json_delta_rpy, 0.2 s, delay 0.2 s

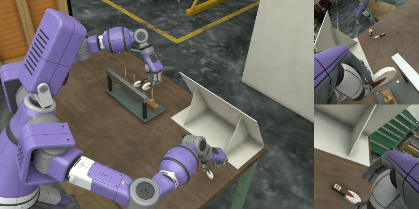R 646 -278 65, 2 0 -100, 100 -7 2, 50, tips 15 14 124, 24 80 126, 7 79 125, -10 41 66. L 603 204 174, -3 -2 -100, -27 96 -2, 4, tips 15 -38 124, 23 -58 125, 7 -58 125, -10 -43 55. Base. Camera 51 -948 1173, 33 67 -67, 90 -44 2

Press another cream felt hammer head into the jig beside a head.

{"left": {"position": {"x": 0.0, "y": 0.0, "z": -3.0}, "grip": 0.00}}
